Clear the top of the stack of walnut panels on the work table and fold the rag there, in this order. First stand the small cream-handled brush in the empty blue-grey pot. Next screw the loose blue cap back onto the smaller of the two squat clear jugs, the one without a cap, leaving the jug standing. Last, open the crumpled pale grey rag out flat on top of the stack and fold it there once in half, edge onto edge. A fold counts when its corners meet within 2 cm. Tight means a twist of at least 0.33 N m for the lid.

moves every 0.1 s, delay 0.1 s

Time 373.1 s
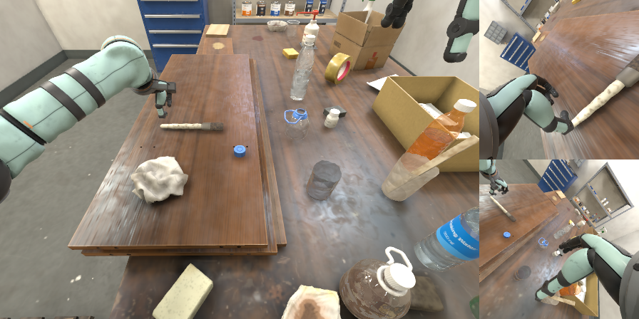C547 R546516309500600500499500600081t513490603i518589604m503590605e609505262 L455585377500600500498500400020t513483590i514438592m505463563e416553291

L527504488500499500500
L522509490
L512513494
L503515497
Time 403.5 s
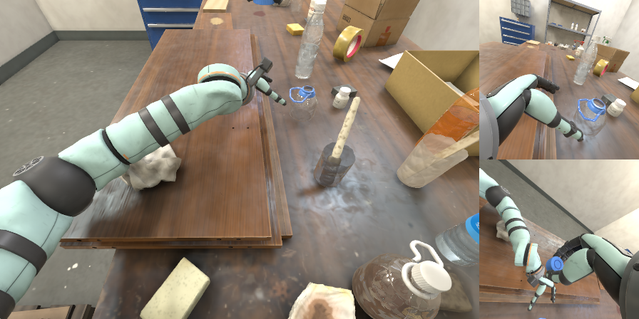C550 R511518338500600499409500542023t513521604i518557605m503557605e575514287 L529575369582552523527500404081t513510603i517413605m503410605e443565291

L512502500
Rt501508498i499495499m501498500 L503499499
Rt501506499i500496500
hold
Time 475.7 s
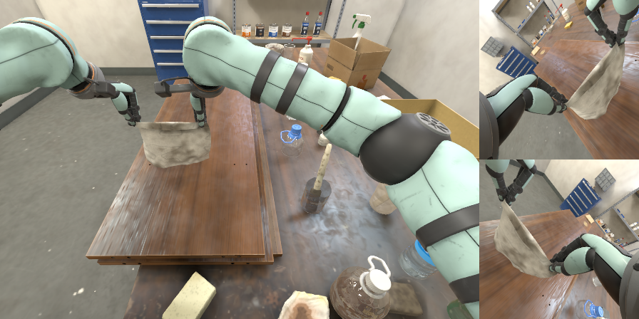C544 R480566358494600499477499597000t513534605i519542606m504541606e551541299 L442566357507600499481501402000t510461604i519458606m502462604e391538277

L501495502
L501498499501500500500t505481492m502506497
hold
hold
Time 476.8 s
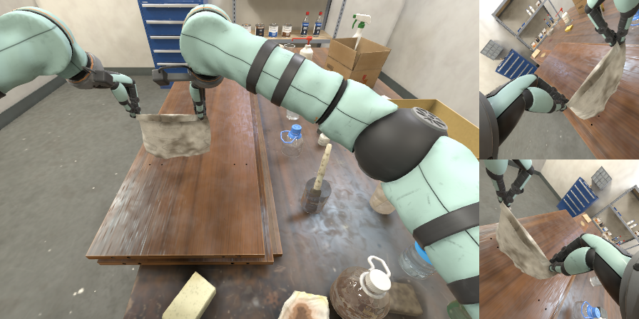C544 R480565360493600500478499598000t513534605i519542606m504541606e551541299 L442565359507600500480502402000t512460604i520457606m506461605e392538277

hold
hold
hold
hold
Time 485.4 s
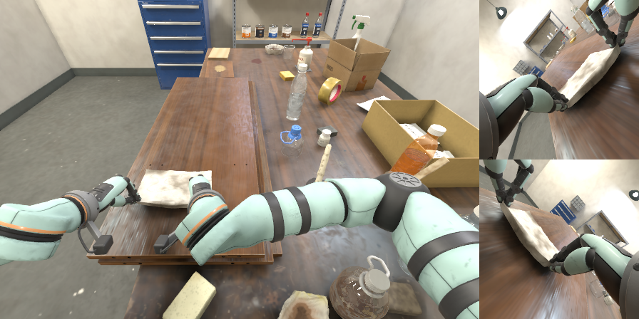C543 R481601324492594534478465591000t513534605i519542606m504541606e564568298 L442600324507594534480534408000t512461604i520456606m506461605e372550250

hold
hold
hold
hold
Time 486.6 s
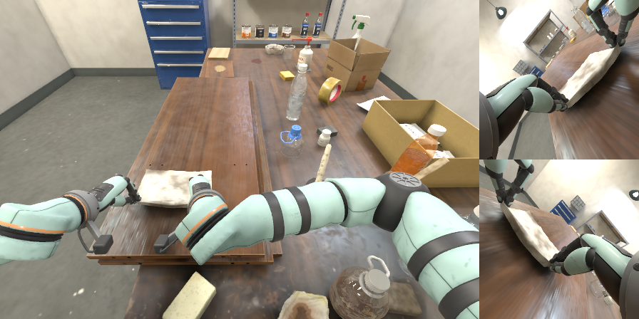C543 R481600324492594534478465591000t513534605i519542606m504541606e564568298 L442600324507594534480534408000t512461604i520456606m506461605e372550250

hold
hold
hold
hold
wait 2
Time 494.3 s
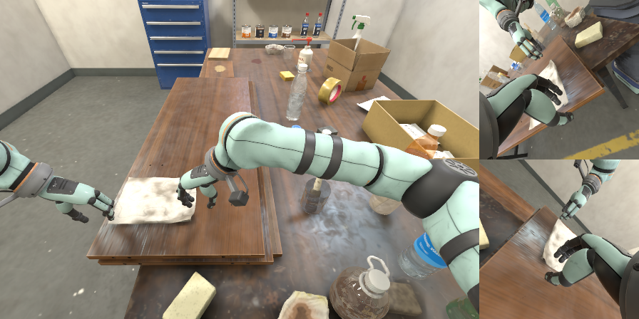C543 R482595318500600501401500517031t513518604i518561605m503561605e575560298 L425601313500600500402500482033t513482604i517427605m504446606e372542247

hold
hold
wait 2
R496498508t500502500i500499500 L501491502t500499501i500505500m500493500
R490497519t501508499i500495499m501498499 L502483508i500510500
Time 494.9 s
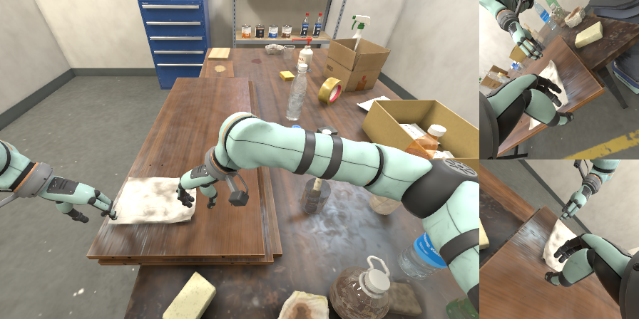C543 R481595319500600501401500517031t513518604i518561605m503561605e574560299 L425601314500600500402500482034t513482604i517424605m504448606e372542247

R485496527t500502500i500499500m500499500 L506482520t500499500i500511500
R483496532500500500500t501508498i500495499m500497499 L510484532i500511500
R483497533t500497501i500501501m500500501 L514490541t500497499i500499500m500500499
R485498531500500501500 L517496544t500493499i500499500m500501499e522514542
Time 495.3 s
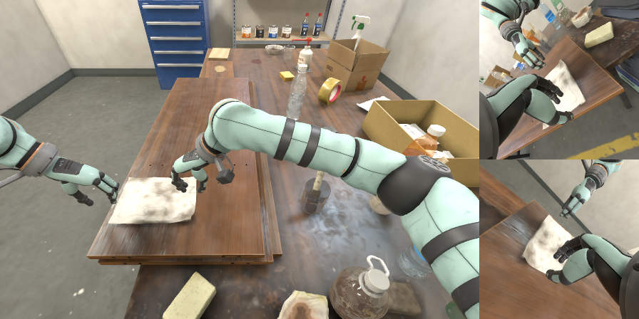C543 R474594332501600499401501517022t513523603i518557605m503559604e561559300 L428594325500600499402500482030t513481605i517436606m504441606e377546259

R488500526 L515500540t499500500i500504500m500499500e524511539
R491503521i500501500 L512503534t500498500i500506499m499500500
R495504515 L507506523t500504501i500506500m500499501
R498505510 L503507513t500503500m500499500
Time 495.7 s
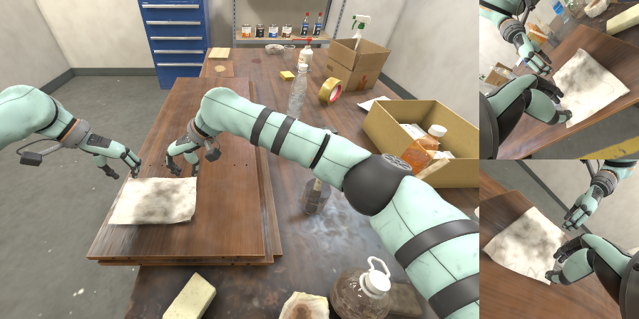C543 R469596343500600498401500516027t513519605i518559605m503560605e550559299 L434595342500600499402500482025t513478604i517439605m503441605e386551273

R499503504 L501504505
hold
hold
R502498499 L501498499
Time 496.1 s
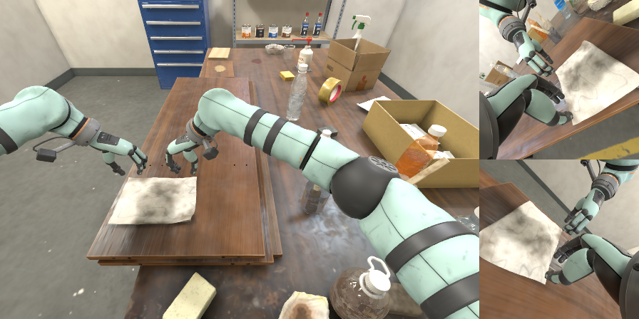C543 R468597345500600499401500517028t513519605i518559605m503560605e549560299 L434597344500600499402500482028t513481604i517440606m503440605e387552274

R502499499 L501500499
R501505498500499500500 L502505498
R500511497 L502510498501501500500
R500513496501499500500 L501513498
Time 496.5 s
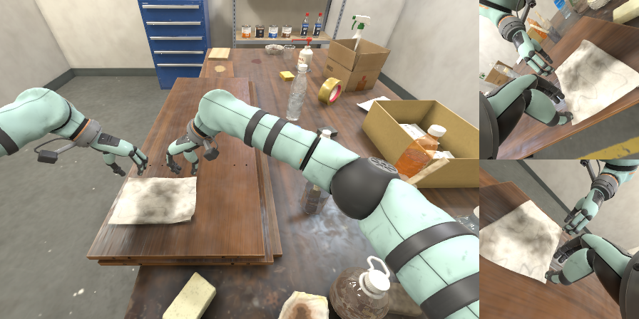C543 R468600345500600499401500516028t513519605i518559605m503560605e549561298 L434600344500600500402500482028t513481604i517440606m503440605e387553274

R500513497 L501514498500501500500
R501511498 L501511498
R501507498 L501507499
R501503498
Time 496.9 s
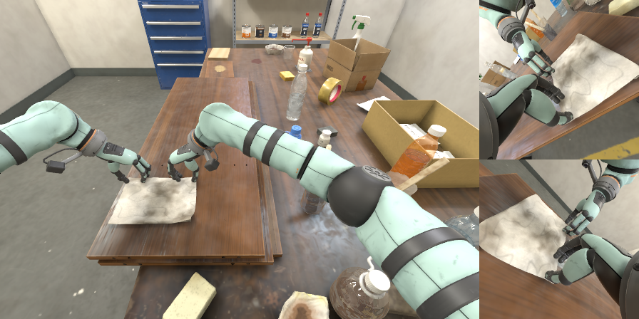C543 R468606345500600500401500515028t513519605i518559605m503560605e549564298 L434606344500600500401500483028t513481604i517440606m503440605e387556274

hold
L501501499
hold
Rt500503500i500498500m500497500 Lt500498500i501503500m500502500
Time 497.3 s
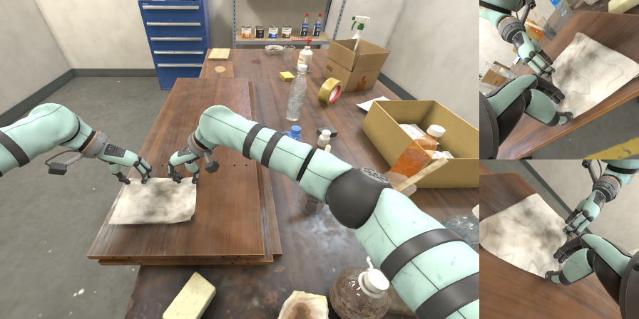C543 R468606345500600500401500515028t513519605i518559605m503560605e548565298 L434606344500600500401500483028t513481604i517441605m503440605e387556274

R500500499t500506500i500495500m500495500 Lt500496500i500505500m500505500
R500499499m500495500 L501501499i500505500
R500498499t500505500i500495500m500495500 L502502499t500496500i500505500m500505500
R499498499t500504500i500495500m500495500 Lt500496500i500505500m500505500
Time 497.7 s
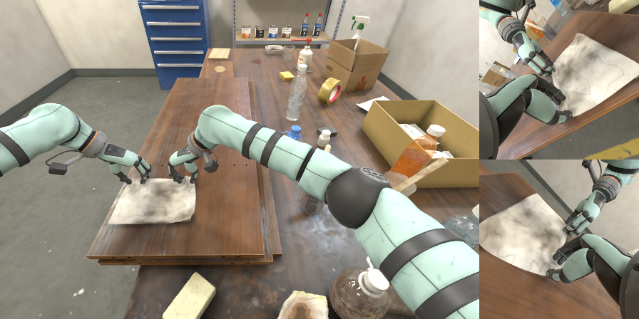C543 R468606345500600500401500515017t513525605i518555605m504555605e548564298 L435606344501600500401501483019t513478604i518446605m504445605e387556274

Rt500504500i500495500m500495500 L501502499i500505500m500505500
R500498499t500505500i500495500m500495500 L502501499t500497500i500505500m500505500
R500498499t500505500i500495500m500495500 Lt500497500i500505500m500505500
R499498499t500505500i500494500m500495500 L502502498t500496500i500505500m500505500
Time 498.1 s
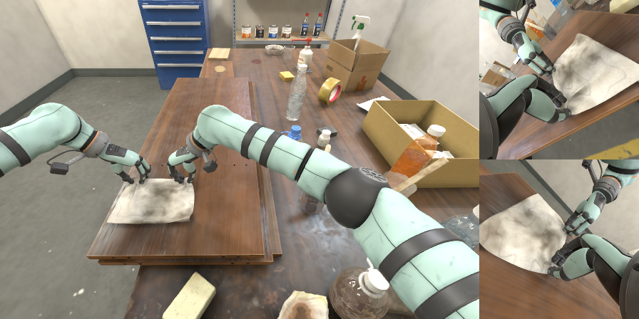C543 R467606345500600500401500515007t513530605i518549606m504549606e547564298 L435606344501600500401501483010t513474604i518452605m504451605e388556275

Rt500505500i500494500m500494500 Lt500496500i500505500m500505500
R500499499t500505500i500494500m500494500 L501501499t500496500i500505500m500505500
Rt500505500i500494499m500494500 Lt500496500i500505499m500505500
R501498499t500506499i500493498m500494499 L501502499t500496500i500505499m500505500
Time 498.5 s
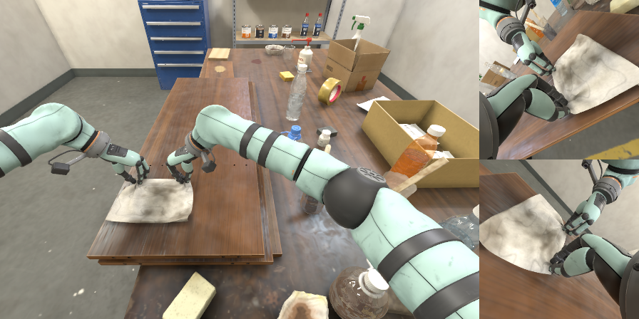C543 R466606345500600500401500515000t513533605i518544606m503543606e547564298 L436606344500600500401500483000t513470604i518458605m504457605e388556275

Rt500508499m500495499 Lt500496500i500504499m500505500
Rt501509497i499494498m500496498 Lt500495500i500504499
Rt502516494i498491496m501495497 Lt500497500i500501500m500501500
Rt503524490i497485493m501491496 Lt501489496i499506497m500504498
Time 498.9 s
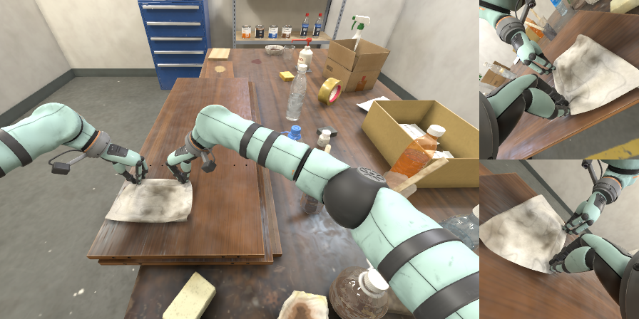C543 R466605345500600500401500515000t512537605i518541605m503540605e547564298 L436606344500600500401500483000t513470605i518459605m503460606e388556275

Rt504525490i497484492 Lt502481493i498511495m501507497
Lt502476490i498515493m501508496
Rm501492495
Li497510495
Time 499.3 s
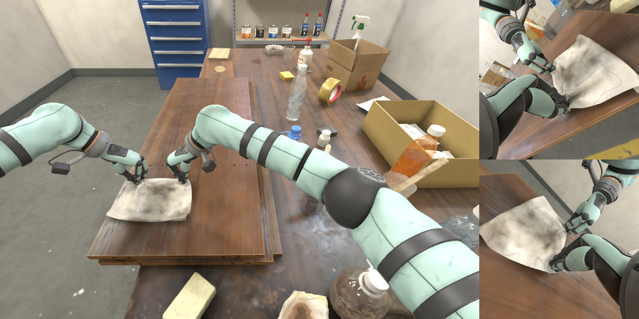C543 R466606345500600500401500515000t511540604i518539605m503539606e547564298 L436606344500600500401500483000t513467605i518463604m505461606e388556275

Lt502479491
Rm502493496 Li498512494m499508496
hold
hold
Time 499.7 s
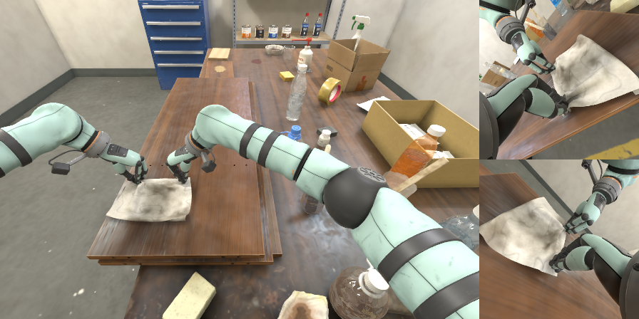C543 R466605345500600500401500515000t512540604i518539605m504538606e547564298 L436606344500600500401500483000t513468605i518463604m506461605e388556275

Lm498507496
hold
hold
hold
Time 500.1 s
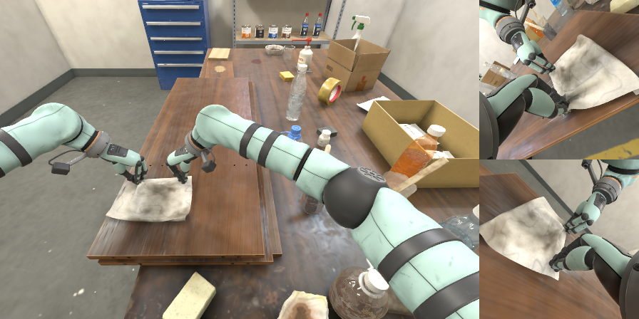C543 R466605345500600500401500515000t512540604i519539605m504538606e547564298 L436606344500600500401500483000t513467605i518463604m505462605e388556275

hold
hold
Rt501497500i499502501m499503500
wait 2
Rt501500499i499497499
Rt501501500
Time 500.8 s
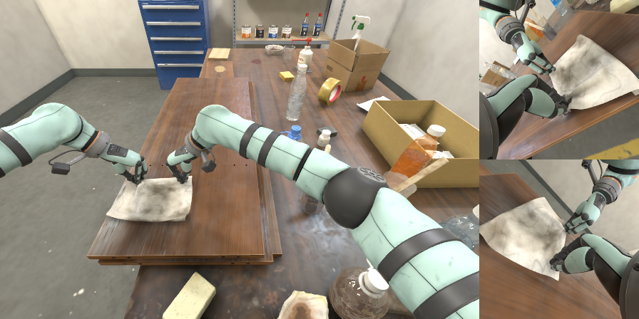C543 R466605345500600500401500515000t512538604i518543606m503541605e547564298 L436606344500600500401500483000t513467605i518463604m505462605e388556275

Rt501500500i500498499
hold
Rt501499499m499501500
hold
Rt500500499
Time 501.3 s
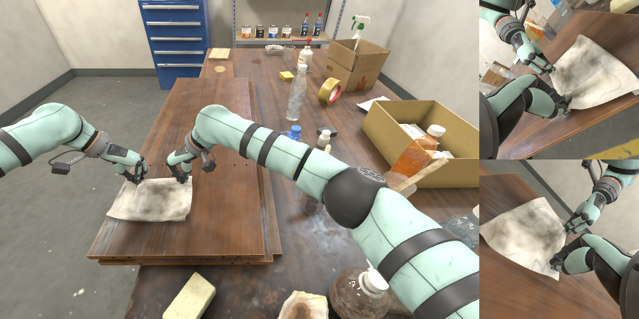C543 R466605345500600500401500515000t512538604i518543606m503541605e547564298 L436606344500600500401500483000t513467605i518463604m505462605e388556275

Rt500501499i500498499
R501497499t500499500i500499500m499502501
R501494499t500491501i501507501m500509501
R499492500t500482501i501515501m499516501
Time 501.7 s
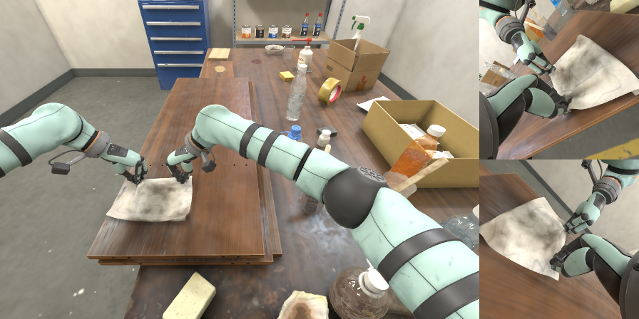C543 R466605345500600500401500515000t511538603i519543606m502541605e547564298 L436606344500600500401500483000t513467605i518463604m505462605e388556275

R496493502499500500500t500480501i501514500
R496495501t501486500i500513500m501512500
R498497500t501493500i499507500
Rt501498500i499504500
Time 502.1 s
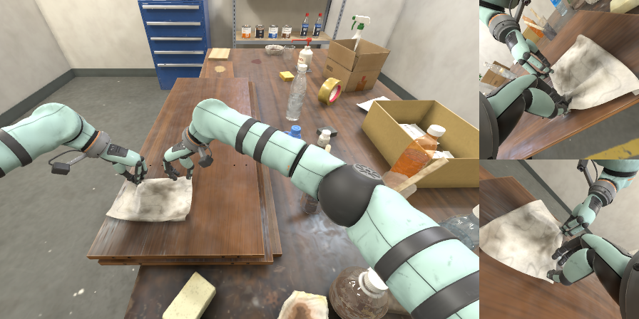C543 R465603346500600499401500515026t512519604i520558606m502558606e544562298 L436606344500600500401500483000t513467605i518463604m505461605e388556275

hold
Ri499500499
Rt501501500i499499499
R501501499
R501505499
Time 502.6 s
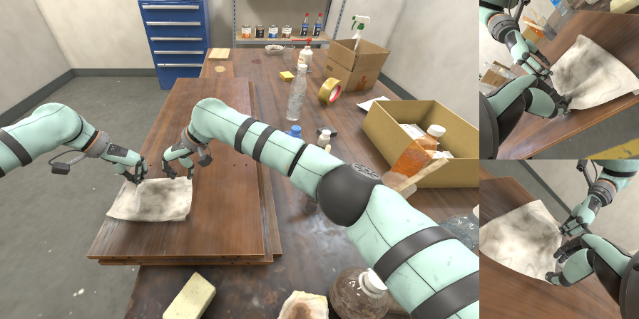C543 R465603346500600499401500515029t513518604i518560605m503560606e544562298 L436606344500600500401500483000t513467605i518463604m505462605e388556275

R501507499
R501506499
R501504498
Rm500499499
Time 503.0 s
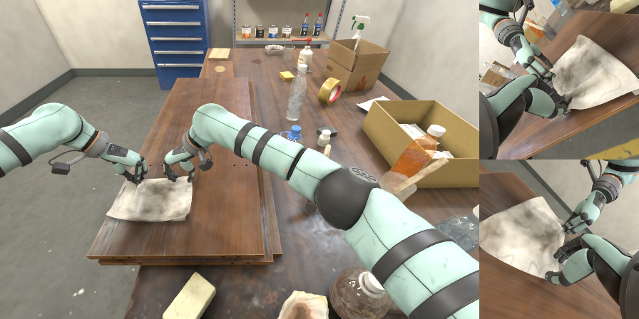C543 R465606346500600499401500515028t513519604i518559605m503560605e543564297 L436606344500600500401500483000t513467605i518463604m505462605e388556275

Rt500504500i500498500m500498500
Rt500508499i500495499m500496499
Rt501510498i500494499
Rm500497499
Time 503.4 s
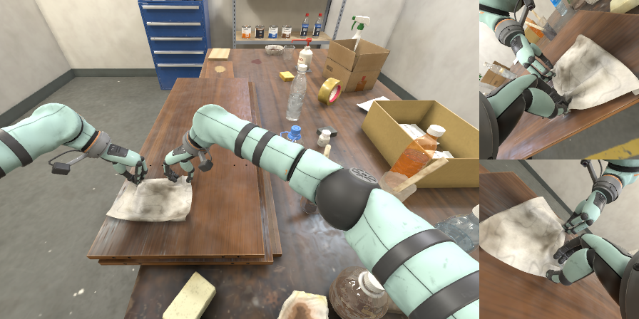C543 R465606346500600499401500515018t513525603i518556604m503556604e543564297 L436606344500600500401500483000t513467605i518463604m505462605e388556275

R501500499t500502500i500498500m500498500
Rt500498501i500500501
Rt499496502i500501501
hold
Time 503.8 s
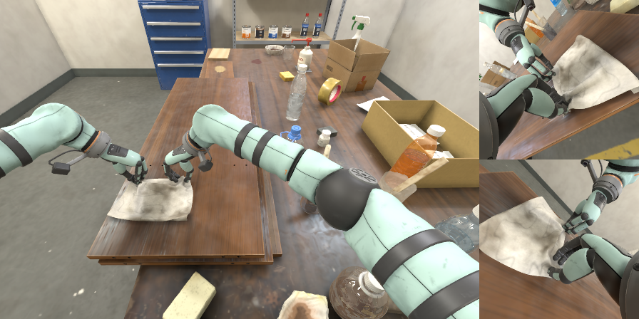C543 R465606346500600499401500515015t513526603i518554605m503554604e543564297 L436606344500600500401500483000t513467605i518463604m505462605e388556275

Rt500505499i500496499m500497500
R500501499t501513496i500491498m501494499
R499501499t502517494i499488496m501493498
Rm500494498
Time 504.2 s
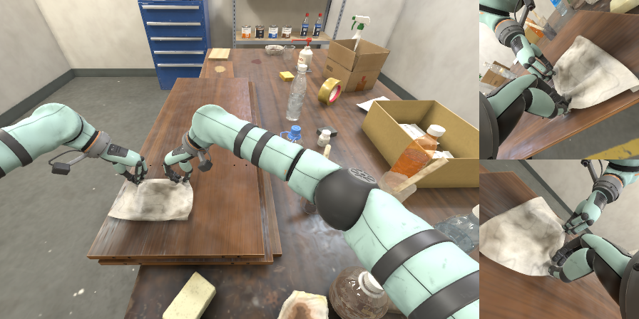C543 R464606346500600499401500515000t514535601i518547603m504549603e543564297 L436606344500600500401500483000t513467605i518463604m505461605e388556275

R500500499t501509497i500493498m500496499
R500500499t501508497i500493498
R500501499t501509497i500492498m500498500
R499501499i499491497m500497499
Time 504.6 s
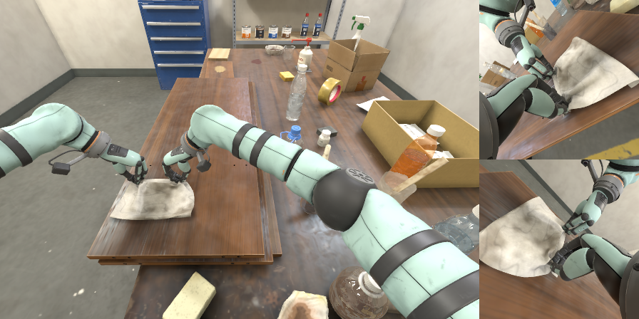C543 R464606346500600499401500515000t514536601i518547603m504546603e542564297 L436606344500600500401500483000t513467605i518463604m505462605e388556275

Rt501510496
R499501499t501511496m500496500
Ri500491497
Ri500490497
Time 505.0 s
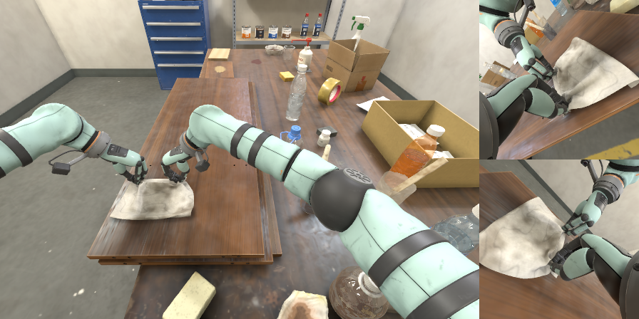C543 R463606346500600499401500515000t514536602i517547604m503545604e541564297 L436606345500600500401500483000t513467605i518463604m505462605e388556275

Rt501512495m500497498
Rt501513495i500489496m500496498
hold
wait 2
R501495499t501513495 L500495499
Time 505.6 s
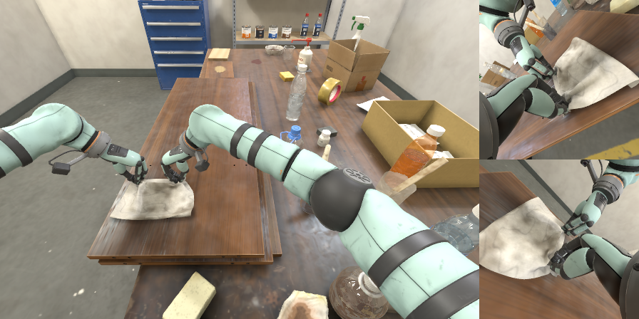C543 R463606346500600499401500515000t513536602i519546604m503543603e541564297 L436606344500600500401500483000t513467605i518463604m505461605e388556275

R501487498i498490496 L500488498
R502478497501499500500t502513494m501496499 L501479498
R503473497i498489496 L502472498
R504469498t502513494 L504469498
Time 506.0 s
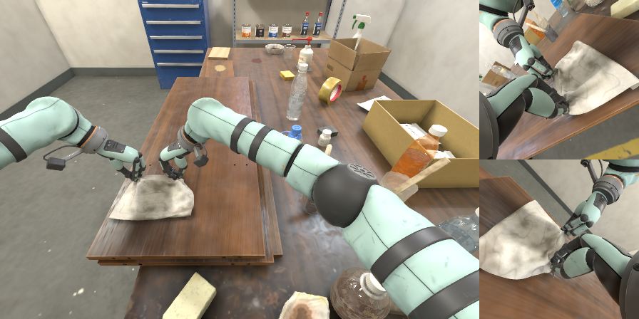C543 R463600345500600500401500514000t513537602i518546604m504543604e543560297 L436600344500600500401500483000t513467605i518463604m505462605e387552274

R506467500 L505467500500501500500
R508465502t502514494i498489495m500496498 L507465503
R510464504 L509464505
R511464506 L511464507
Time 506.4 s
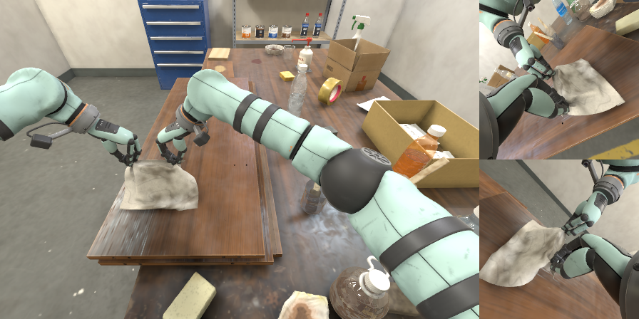C543 R465585346500600500401500514000t513536603i518545605m504543604e544552298 L438585345500600500401500484000t513467605i518463604m505462605e390546276

R513464509i499488495 L512464509
R514465512 L512465512
R514468514i500488495 L513468514
R512473512m500495498 L512474513
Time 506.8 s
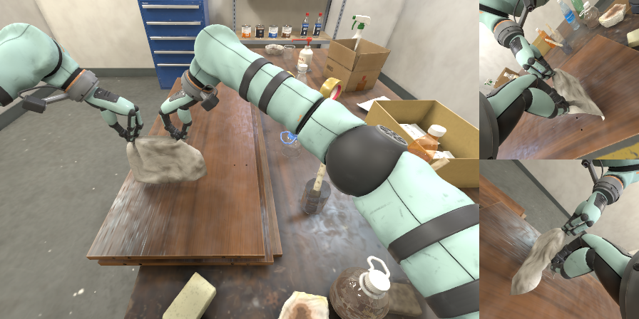C543 R471570352500600500401500514000t512536603i516545605m504543604e540542297 L443570350500600500401500484000t513467605i518463604m505462605e397540283

R510480509 L510480510
R506489503 L506488504
R503496498t502515494
hold
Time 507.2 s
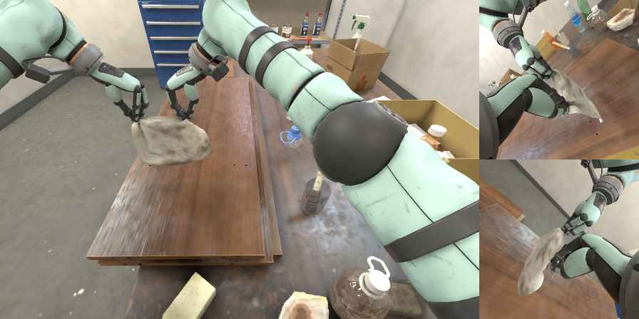C543 R474563356500600500401500514000t513536603i518545605m503542604e535536295 L446563354500600500401500484000t513467605i518463604m505462605e402538286

L501499499
Rt502515493i499487495
Rm501495498
hold
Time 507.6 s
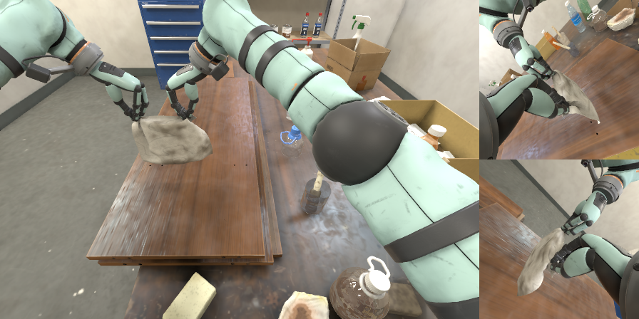C543 R474563356500600500401500514000t512537603i518545605m503543604e535536295 L446563354500600500401500484000t513467605i518463604m505462605e402538286

Rt502516493 L501499498
Rm501494497
hold
Ri498488494m500494497
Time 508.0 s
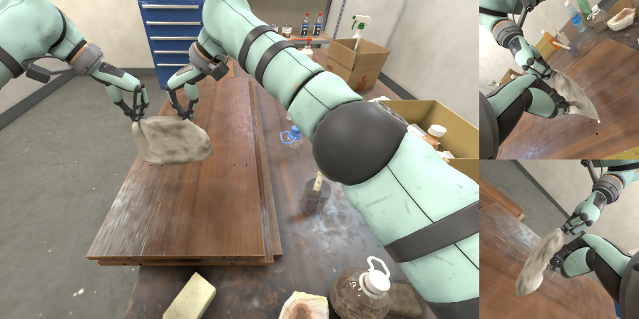C543 R474563356500600500401500514000t513537603i519544605m504543605e535536295 L446563354500600500401500484000t513467605i518463604m505462605e402538286

hold
hold
Ri496490495
hold
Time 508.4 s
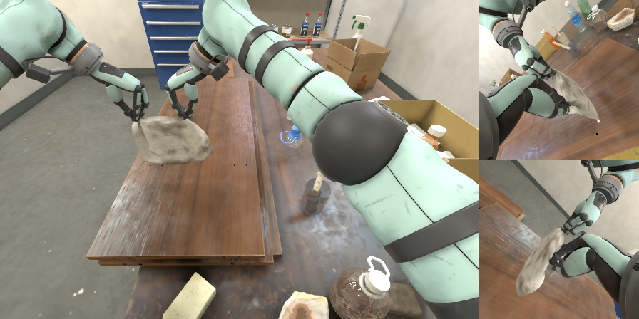C543 R474563356500600500401500514000t513538603i520542604m503542604e535536295 L446563354500600500401500484000t513467605i518463604m505462605e402538285

hold
Ri500489495
hold
hold
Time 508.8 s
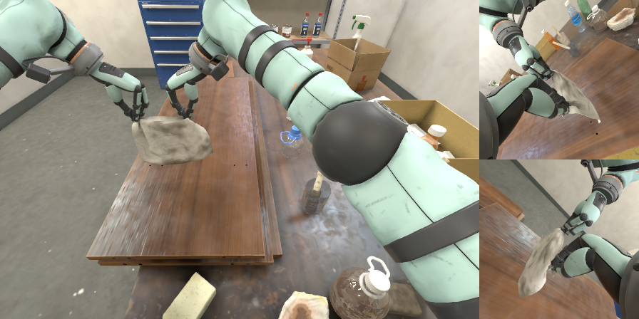C543 R474563356500600500401500514000t511538603i518542604m503543605e535536295 L446563354500600500401500484000t513467605i518463604m505462605e402538286

hold
hold
Ri496492496
hold
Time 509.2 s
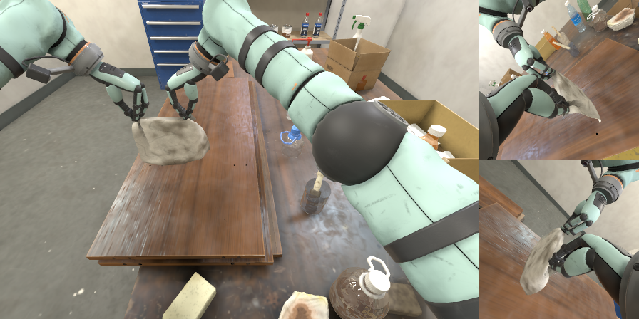C543 R474563356500600500401500514000t512538603i520540604m503543605e535536295 L446563354500600500401500484000t513467605i518463604m505462605e402538285

hold
hold
Ri501490495
hold
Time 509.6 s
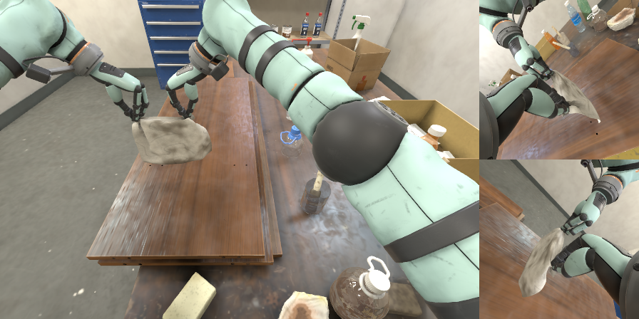C543 R474563356500600500401500514000t509538602i515542604m502545606e535536295 L446563354500600500401500484000t513467605i518463604m505462605e402538286

hold
Ri498495498
R502498496
hold
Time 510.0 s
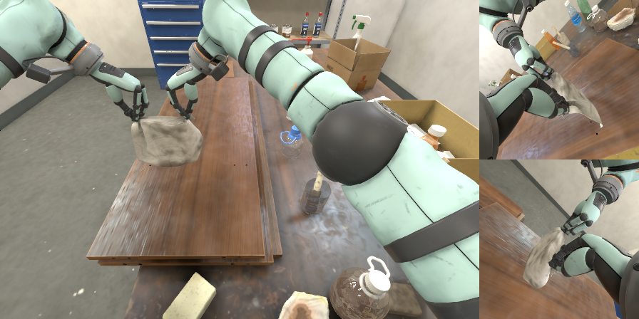C543 R474563356500600500401500514000t511541602i518538603m502545606e535536295 L446563354500600500401500484000t513467605i518463604m505462605e402538285

Ri499494497
Rm502491496
hold
hold
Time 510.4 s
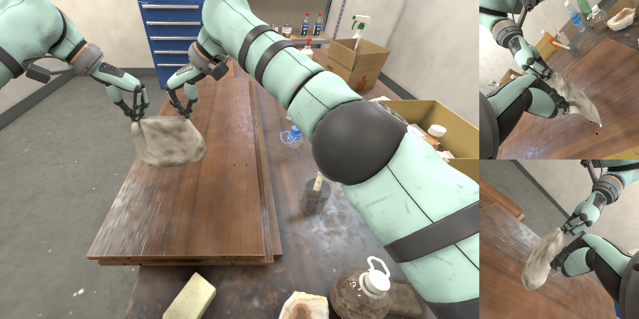C543 R474563356500600500401500514000t510540602i516538603m503545606e535536295 L446563354500600500401500484000t513467605i518463604m505462605e402538286

hold
hold
hold
hold
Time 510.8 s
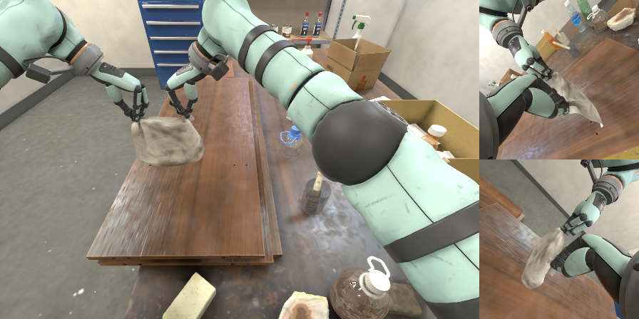C543 R474563356500600500401500514000t509541602i516538603m504547607e535536295 L446563354500600500401500484000t513467605i518463604m505462605e402538285

Ri501494497
hold
hold
hold
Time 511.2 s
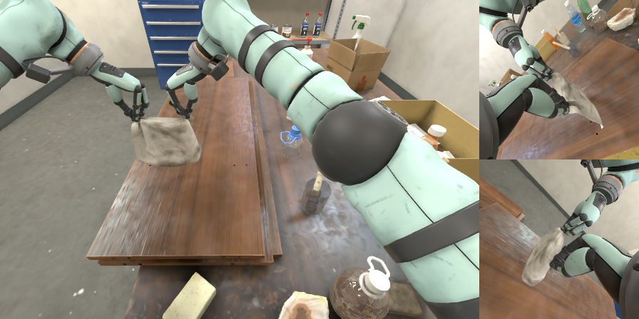C543 R474563356500600500401500514000t510541602i518536602m504547607e535536295 L446563354500600500401500484000t513467605i518463604m505462605e402538286

hold
hold
hold
hold
